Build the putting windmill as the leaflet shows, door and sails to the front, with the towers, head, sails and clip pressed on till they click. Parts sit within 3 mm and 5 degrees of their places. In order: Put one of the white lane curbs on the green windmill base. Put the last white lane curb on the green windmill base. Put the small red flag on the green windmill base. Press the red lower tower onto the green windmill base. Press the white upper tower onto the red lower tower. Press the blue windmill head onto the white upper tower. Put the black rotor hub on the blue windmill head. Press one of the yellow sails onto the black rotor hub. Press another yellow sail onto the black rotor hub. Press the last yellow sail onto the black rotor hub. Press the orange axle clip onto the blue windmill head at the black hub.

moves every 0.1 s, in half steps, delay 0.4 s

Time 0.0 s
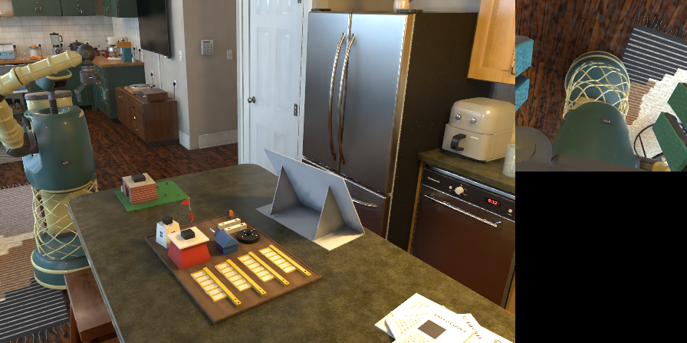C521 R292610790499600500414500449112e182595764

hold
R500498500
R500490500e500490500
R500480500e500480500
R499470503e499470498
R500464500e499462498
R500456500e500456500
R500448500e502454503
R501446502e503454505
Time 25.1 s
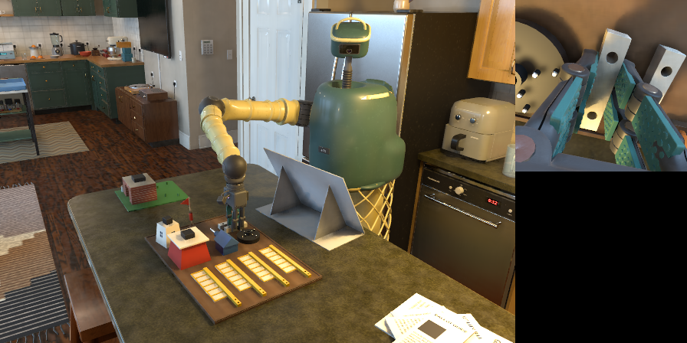C521 R480686609500600500446500584017e449603723

hold
R500496500
R498476501
R492452507
R475436525500502500500
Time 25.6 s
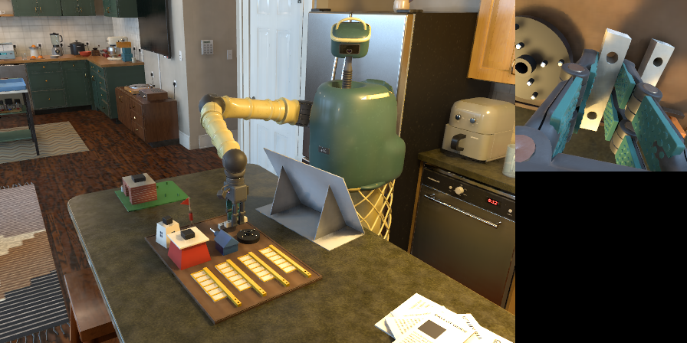C521 R480683609500600500446500584017e449602723

R453434547500504500500
R424452570500508500500
R409476587502514499500e459496596
R409492596502516499500
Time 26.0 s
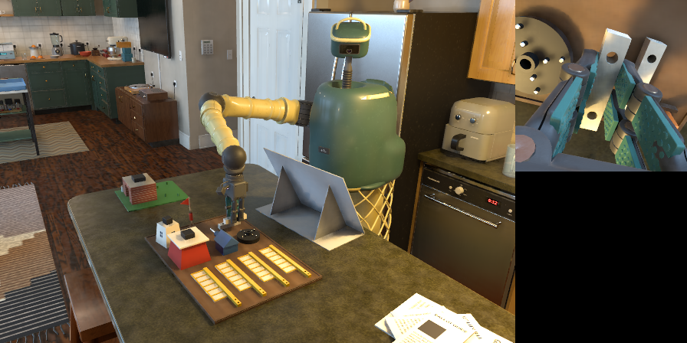C521 R479678610500600500446500584017e449599724

R416496597502516499500
R416500597502516499500
R414504596502518499500
R410504593502518499500
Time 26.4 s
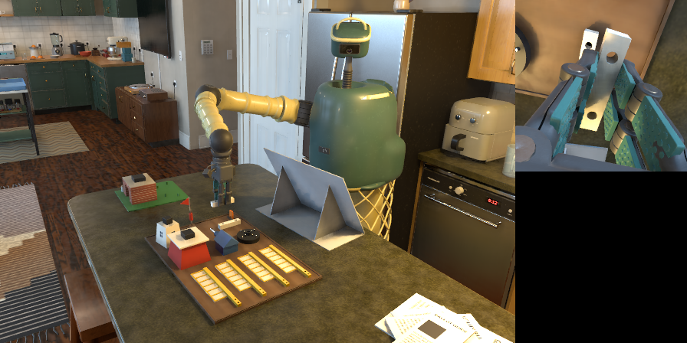C521 R464668623500600500451500587017e442595741

R411504595503516501500
R412500597501516502500e486514599
R411494600500516500500
R410496602502516499500
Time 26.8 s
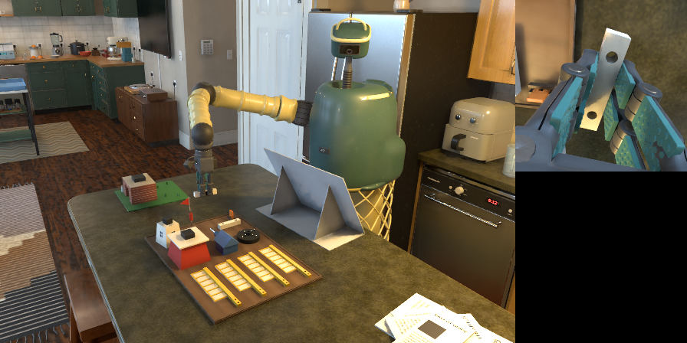C521 R446668644501600500462500593017e435595763

R410502598502516499500
R415518591501514502500
R423534579501512502500
R448556554501508502500
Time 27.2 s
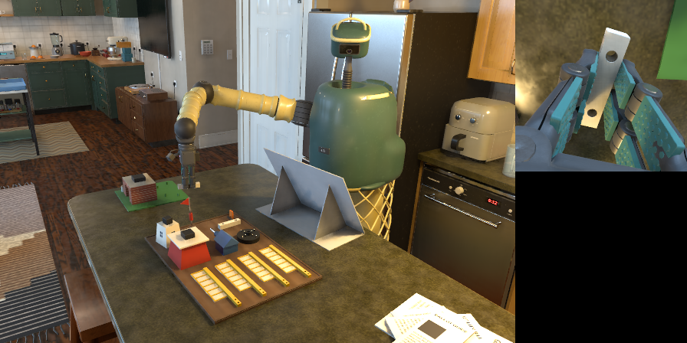C521 R426668665501600500474500597017e432598785

R474572528
R493560508e496528505
R499536503
R503516501
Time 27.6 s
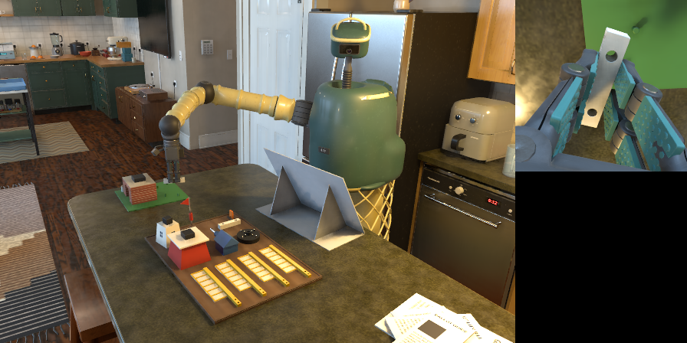C521 R408672685501600500484500599017e432601802

R503508501
hold
hold
R504484500502502499500
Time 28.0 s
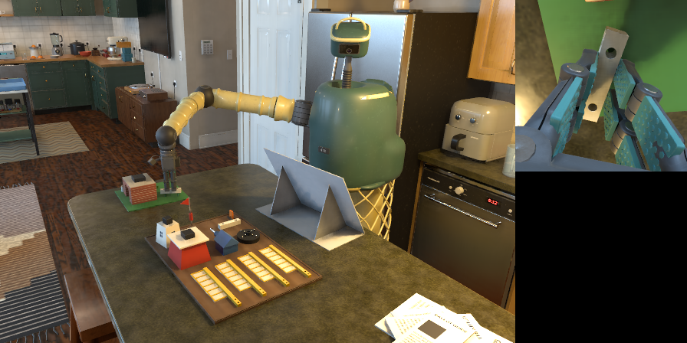C521 R404685689501600501486500599017e432607804

R506470499
R506478499499502498500
R507502501
R504512503
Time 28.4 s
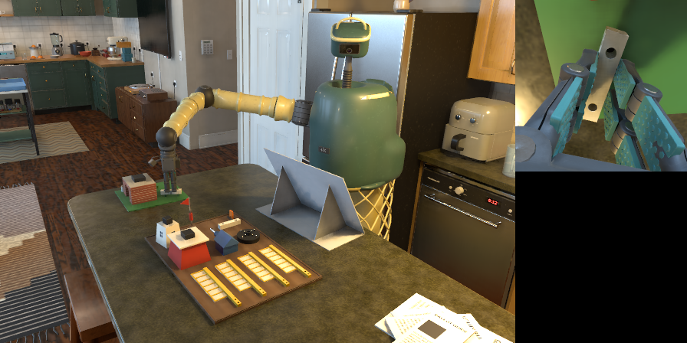C521 R404685689501600501486500599017e432607804

R501510502
hold
hold
hold
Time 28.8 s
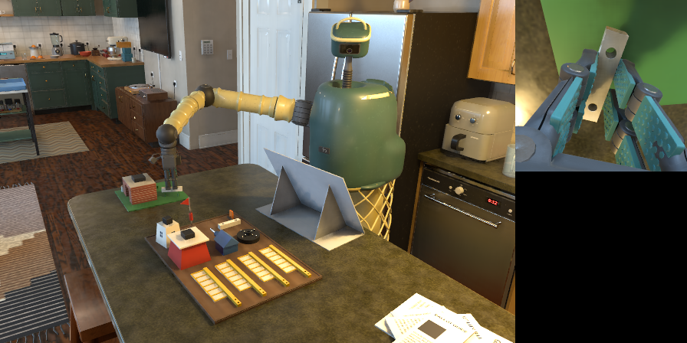C521 R405682689502600500487500599017e432606805

hold
R500502500
R498504501503498501500
R498504501
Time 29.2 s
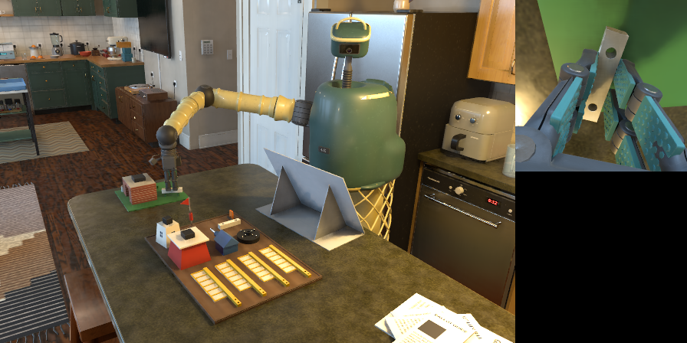C521 R405683690502600500487500599017e432606805

R499502498
R502502499
hold
hold
hold
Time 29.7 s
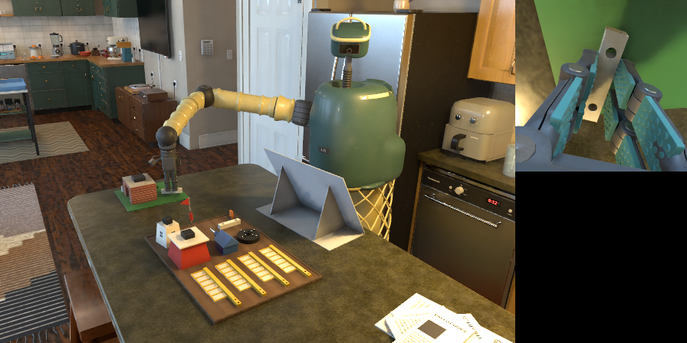C521 R405684690502600502486499599017e432606804

hold
hold
R502496499
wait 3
R502504499498500501500
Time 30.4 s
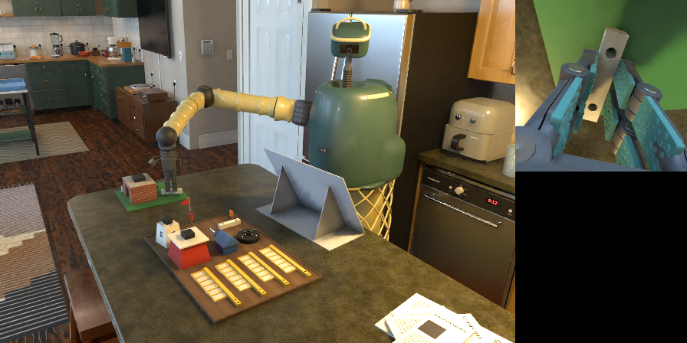C521 R405684690502600502486499599017e432606804

R502510499
R500512500
R500512500
R502514499
R502512499
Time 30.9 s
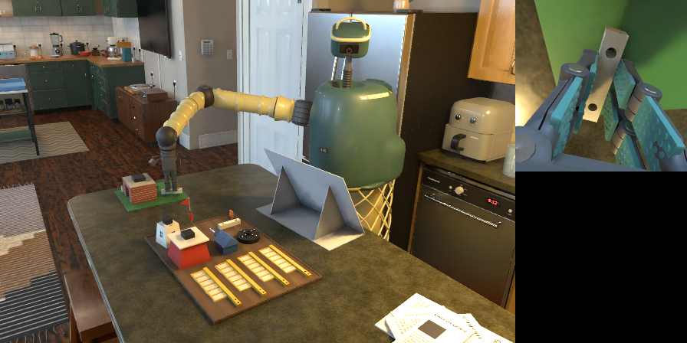C521 R405684690502600501486499599017e432606804

R502508499
R502506499
hold
hold
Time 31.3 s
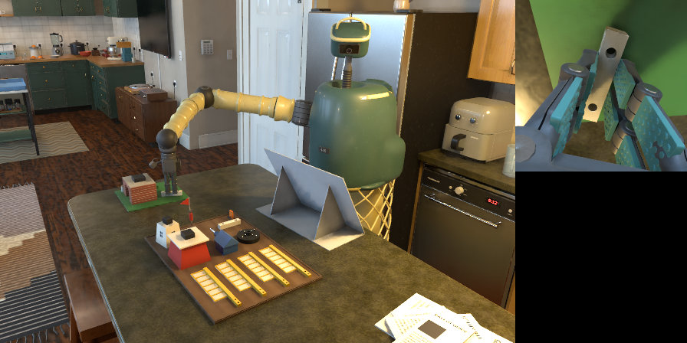C521 R405688690502600501486499599017e431608804

R502502499500500500516
hold
R502502499
hold
R503494501
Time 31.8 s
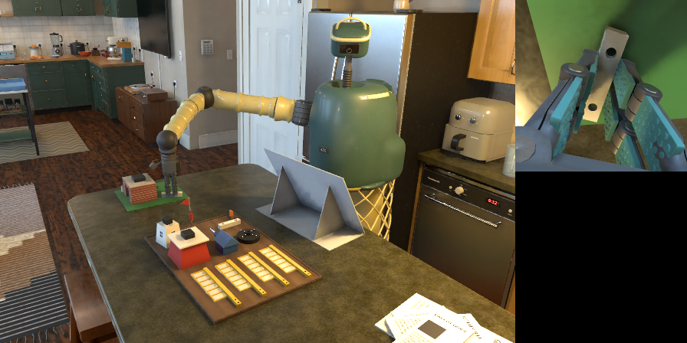C521 R405688690502600501486499599017e431608804

R503484501
R510468492
R520454478
R540456453500496500500
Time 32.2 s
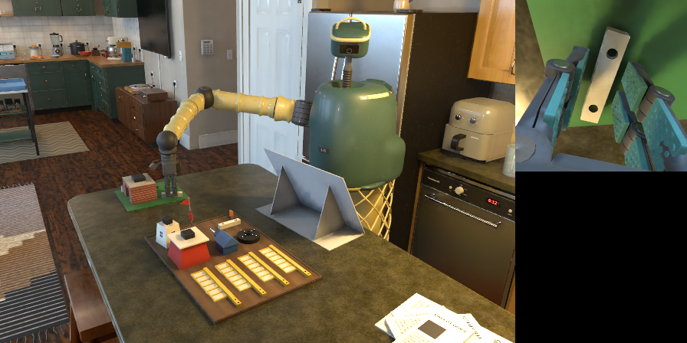C521 R405689690502600501486500599034e431608804

R564470426500490500500e497486442
R579480408500484500500e497488424
R586484404500482500500e499486416
R587484406498482501500e503484414
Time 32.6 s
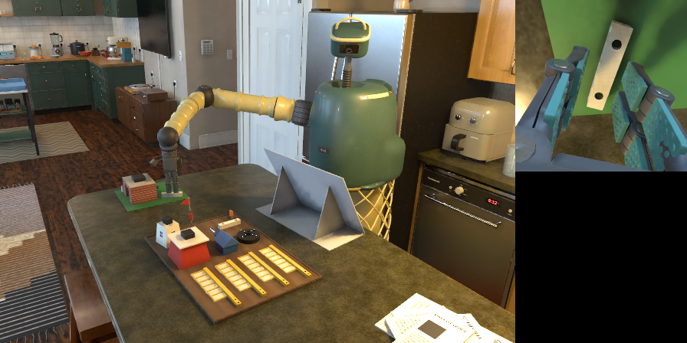C521 R407683688502600501486500599034e432605803

R585488407498482501500e506488412
R585486407500482500500e510488407
R589486405500480500500
R590486402500480500500
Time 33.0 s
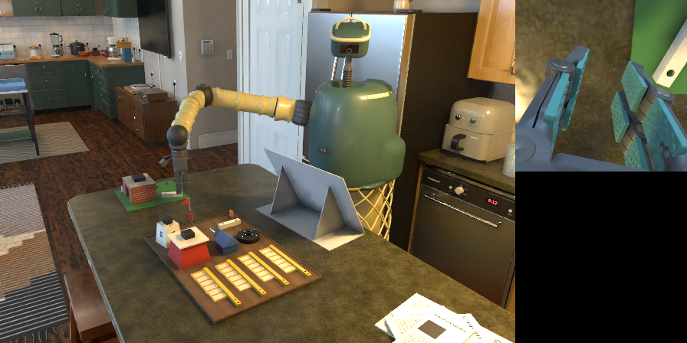C521 R422678670501600501476500597034e431602788

R587488401498482501500
R584490403498482501500
R583486406498482501500
R581482411500484500500
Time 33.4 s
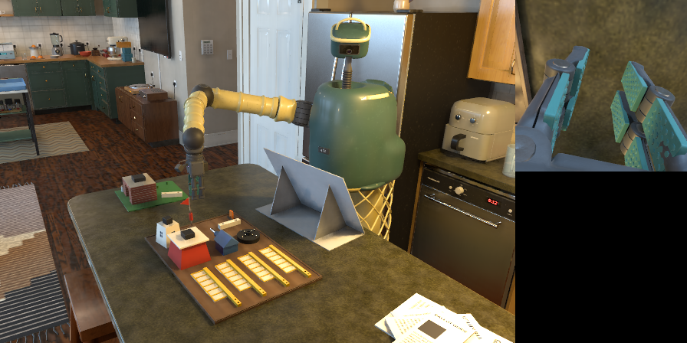C521 R440675650501600501463499593034e434599768

R576482419500488500500e533500415
R557498438
R528524468497498499500
R505530493
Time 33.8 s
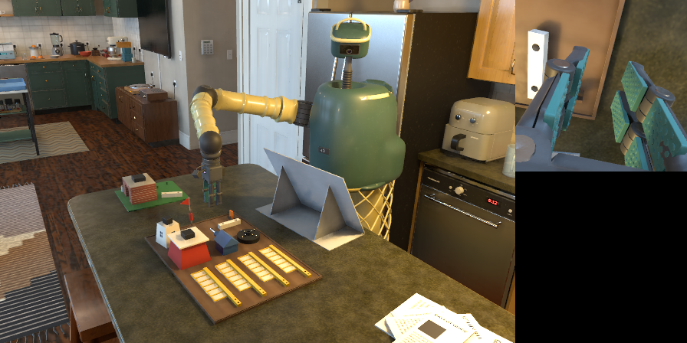C521 R459672629500600501451499587034e440596746

R499516503
hold
hold
hold
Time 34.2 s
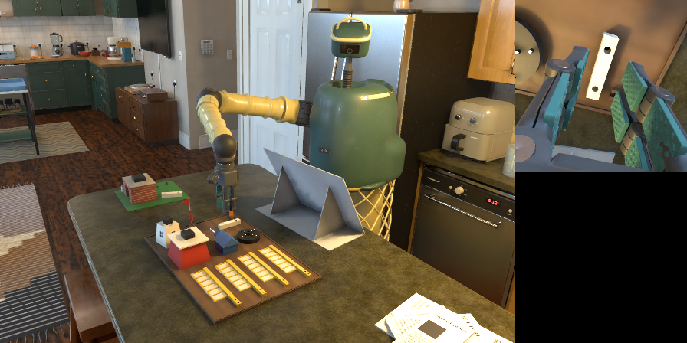C521 R471673616500600501446499584034e445598732

R492522502
R488544502501498502500
R490556503
R497552502500500500500
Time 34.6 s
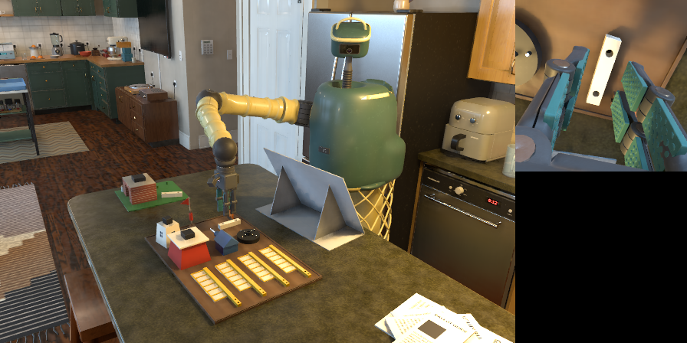C521 R471675616500600500446500584034e445599732

R498540501
R497526499
hold
hold
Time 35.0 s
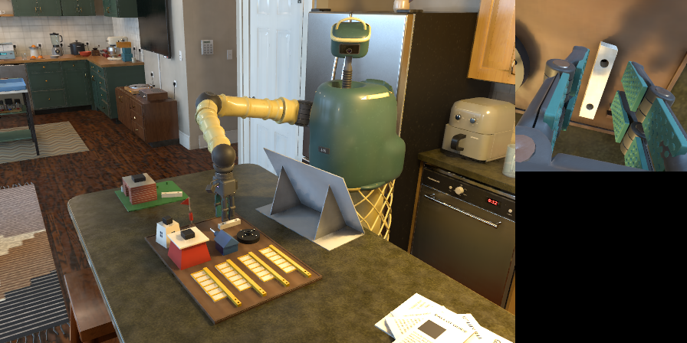C521 R469682616500600501445499584034e444602732

hold
hold
R500500500500500500466
hold
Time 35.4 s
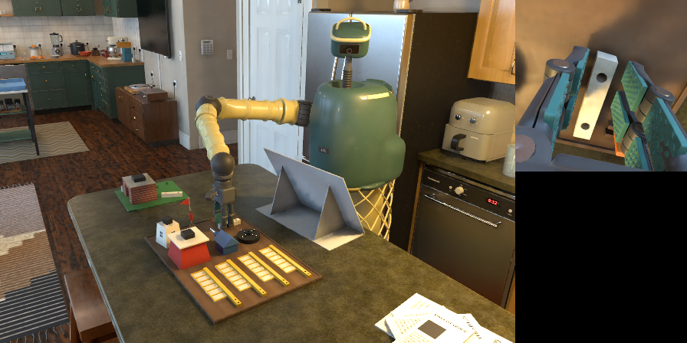C521 R468689616500600501445500584034e444605731

hold
hold
R502498499
R503484501
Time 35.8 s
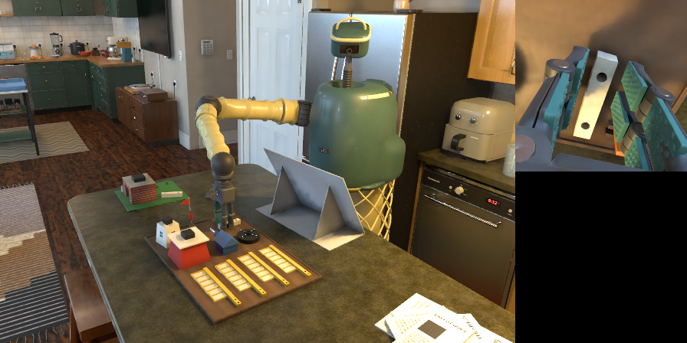C521 R468688616500600501445500584032e444605731

R501470502
R498464501
R497468499
hold
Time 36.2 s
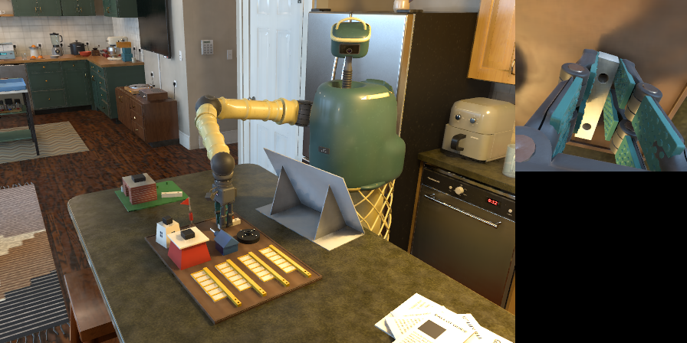C521 R468687616500600501445500584017e444605731

R499494498
hold
hold
R501476502
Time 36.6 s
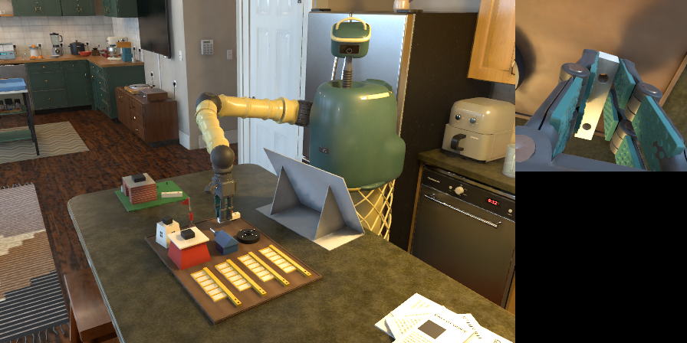C521 R468681617500600500445500584017e444602732

R498454508
R475440532500498500500
R449444560
R426462585500494500500
R418486596502490499500
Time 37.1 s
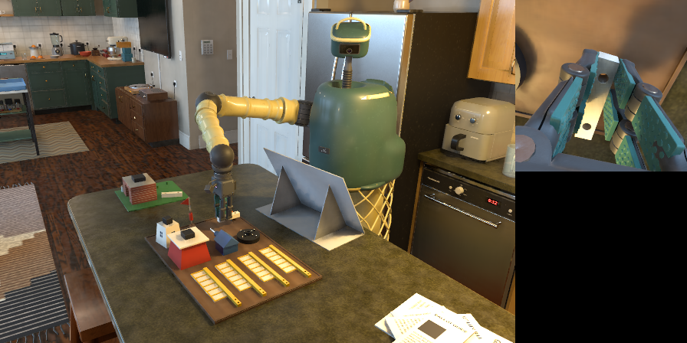C521 R468680616500600501445500584017e444601732

R416500599502490499500
R417504601502490499500e472516607
R415502602502490499500e477518607
R410500602502490499500e482514604
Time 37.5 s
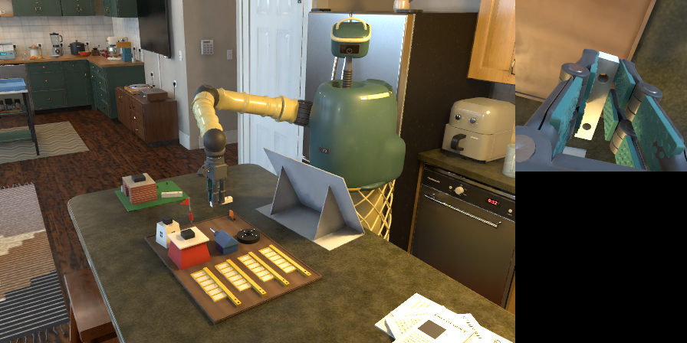C521 R458669628500600500443500582017e440595746

R411496600502490499500e486510599
R412498597503488501500e492512596
R415498598501488502500
R417500598500490500500
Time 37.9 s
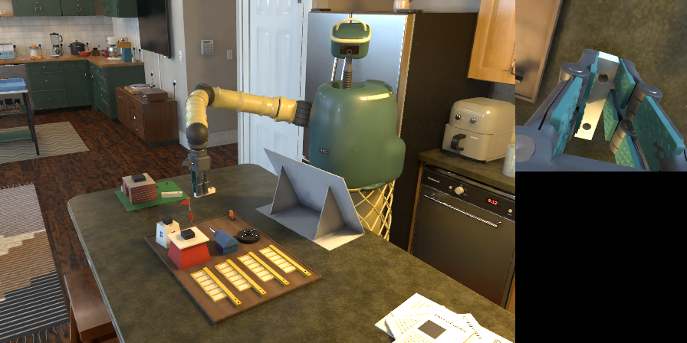C521 R440669650500600500437500578017e434598769

R418498600500490500500
R419500602503490501500
R414498605503490501500
R410498605500490500500e510522577
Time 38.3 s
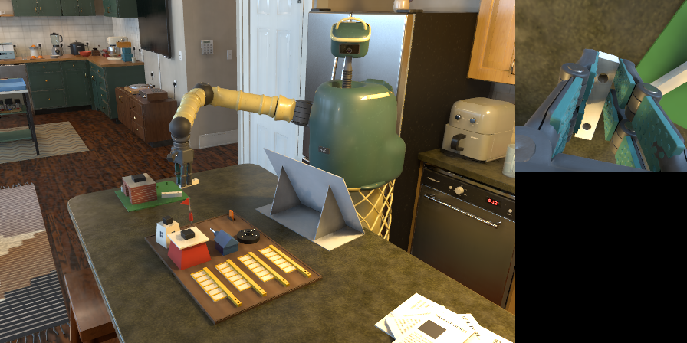C521 R421669671501600501431500572017e432601790

R415506602500490500500e511524569
R427522591503492501500e510522556
R451544559
R472566532501498502500
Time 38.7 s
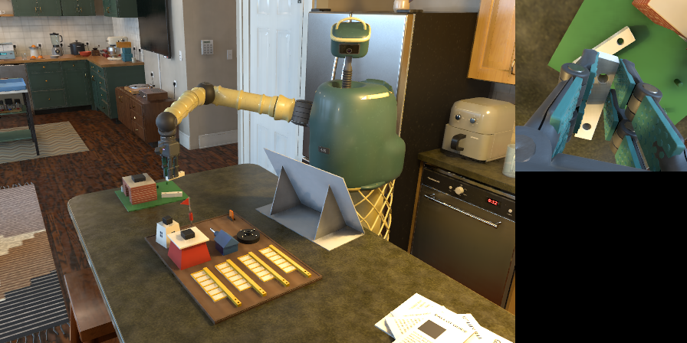C521 R402669693501600501425500567017e433603809

R490558510
R498538501
R501518497
R501510497
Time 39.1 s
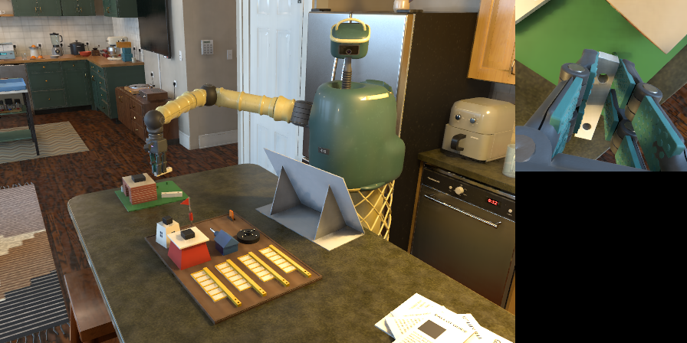C521 R387674712502600501422501562017e435608821

hold
hold
hold
R501502502
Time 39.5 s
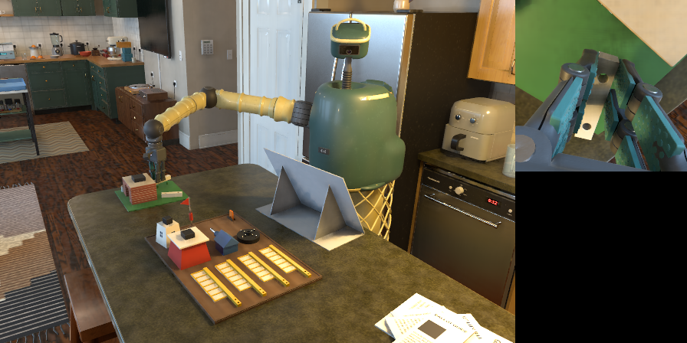C521 R385683714501600501421500562017e435611822

R499504503
R499504503
R500500500
hold
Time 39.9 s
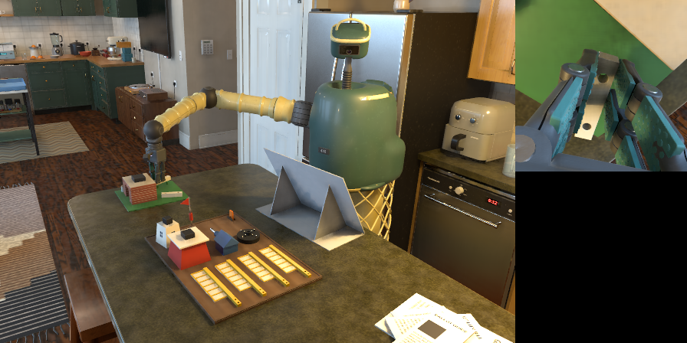C521 R385684714501600501421500562017e435611822

hold
hold
R502502499499500498500
R503504498
R502506499
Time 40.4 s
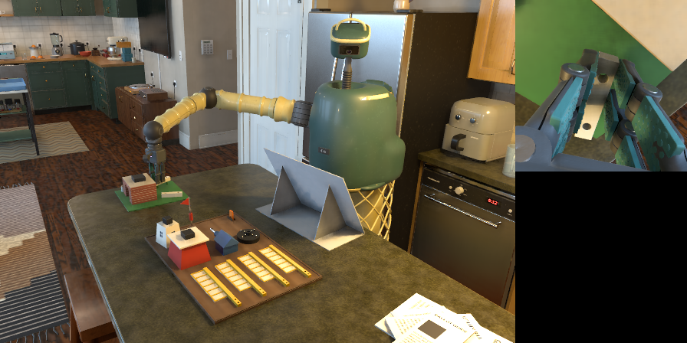C521 R384685714501600501421500562017e435611822

R500506500
R500508500
R502510499
R502510499
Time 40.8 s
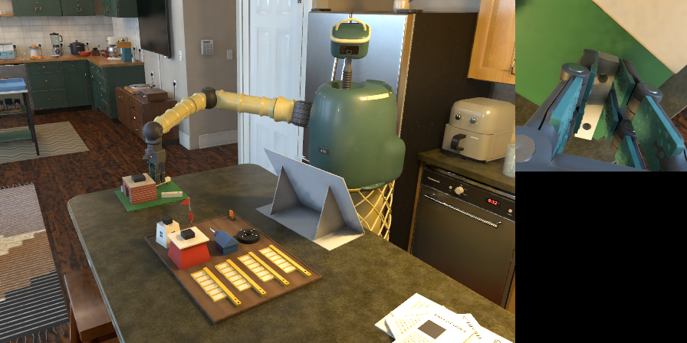C521 R385685714502600501421501562017e435612822

R502510499
R502506499
R502504499
hold
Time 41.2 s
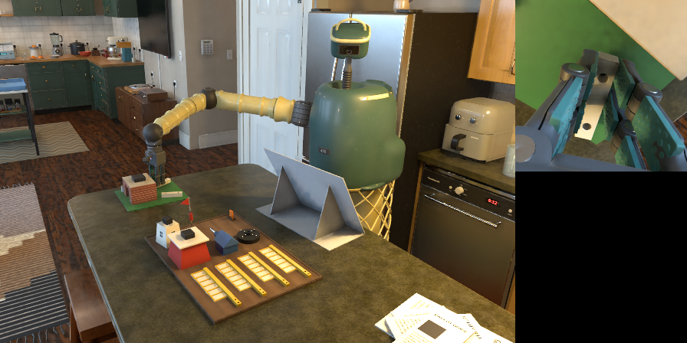C521 R384688714502600501421501562017e434612821

hold
R503498501500500500516
hold
hold
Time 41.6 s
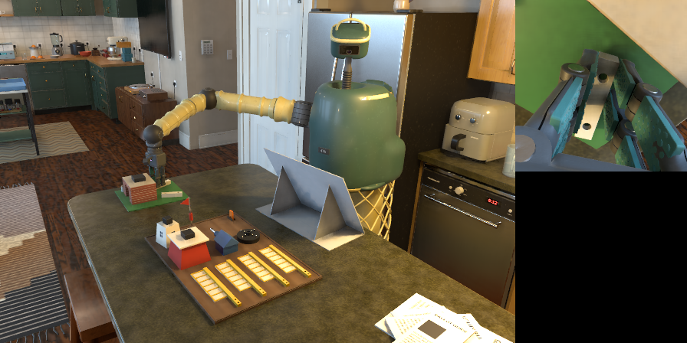C521 R384689714502600501421501562017e434613821

hold
hold
R502488499
R502474499
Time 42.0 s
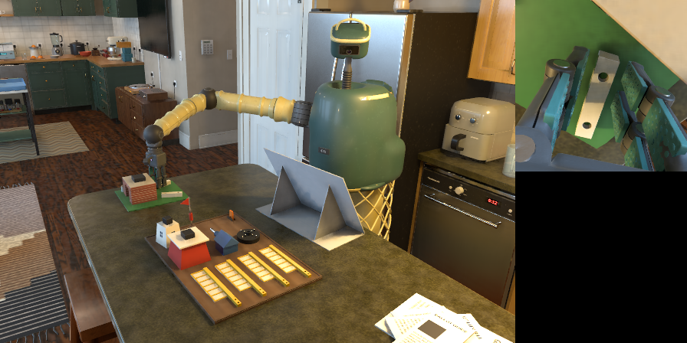C521 R385689714502600500421501562033e434613822

R503450494
R506430483
R519418453500502500500
R535418423500504500500e490472446
R548430400502506499500
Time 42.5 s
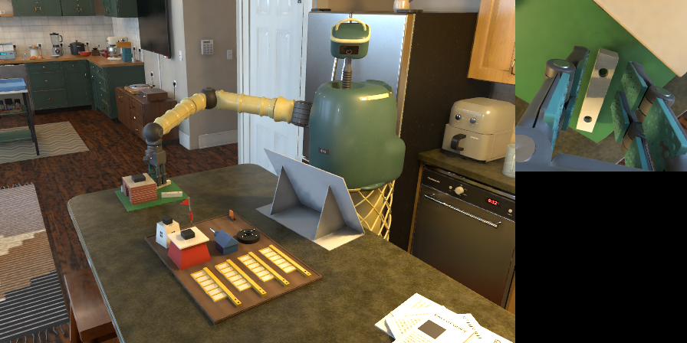C521 R385686714502600500421501562033e435612822

R554448395502510499500
R554464392502512499500
R554472392502510499500
R554476388502510499500
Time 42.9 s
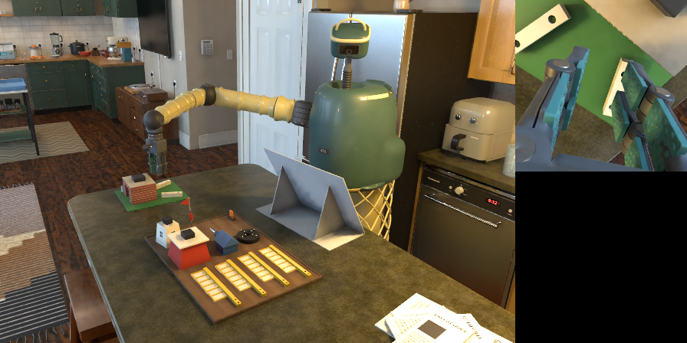C521 R390669702502600500423501563033e434606816

R556478382500512500500e500484397
R555480380500512500500
R553480381500510500500
R553478386500510500500
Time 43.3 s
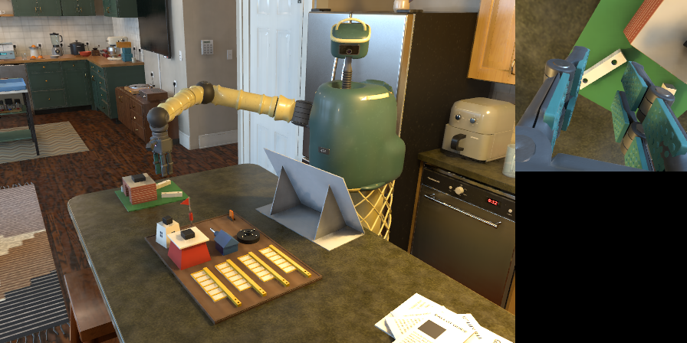C521 R402661676503600502429501570033e432599791

R552476388500510500500
R554478388500510500500
R554480383500512500500
R554480383500512500500
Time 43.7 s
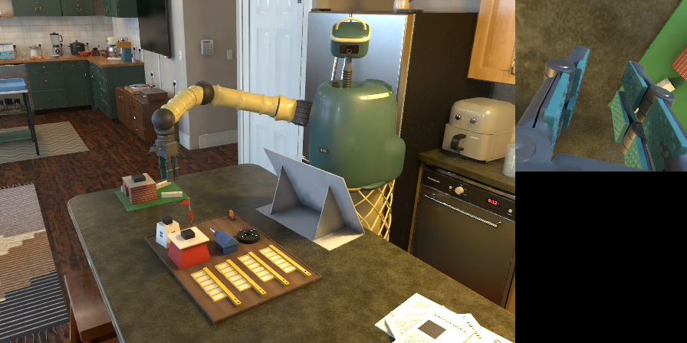C521 R412657654503600502434500575033e433596773

R554478388500510500500
R550480397500506500500
R544486411500504500500
R528510443
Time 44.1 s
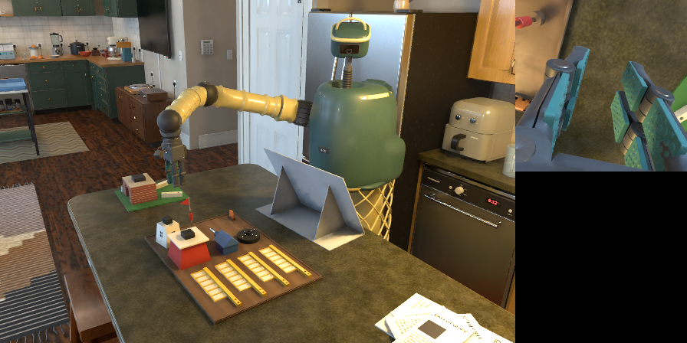C521 R425652626504600503442500581033e442592743

R512530477
R502526499
R499508503
hold
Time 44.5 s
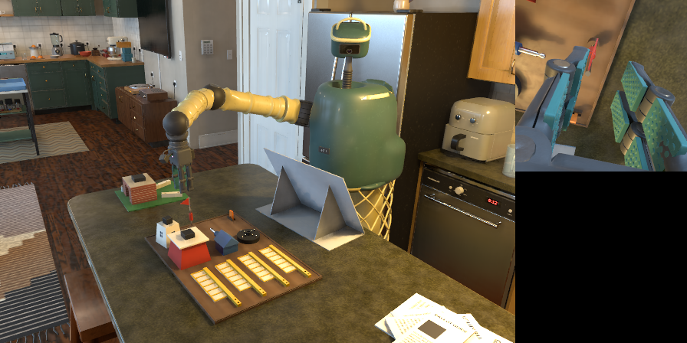C521 R434649608505600504444500583033e449592727

hold
R500522500
R498546501
R501572502
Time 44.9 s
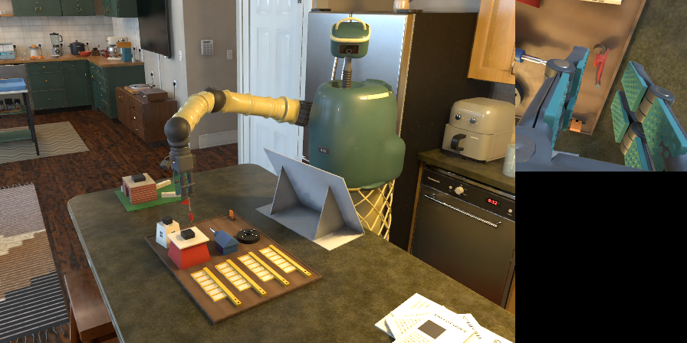C521 R435653607505600503444500583033e450594724

R504584503498500501500
R504584503
R504572503
R503550501
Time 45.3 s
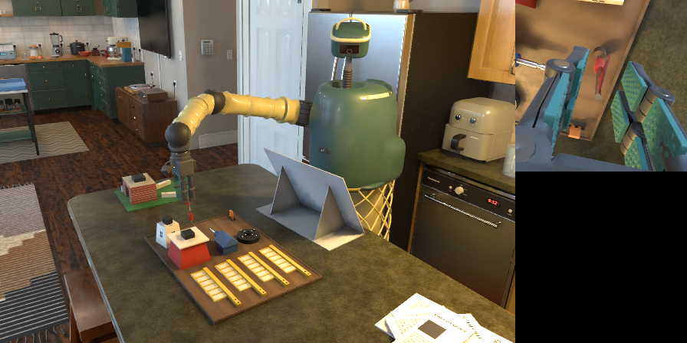C521 R435660607505600503444500583033e450596724

R503530501
R501512502
hold
R500500500
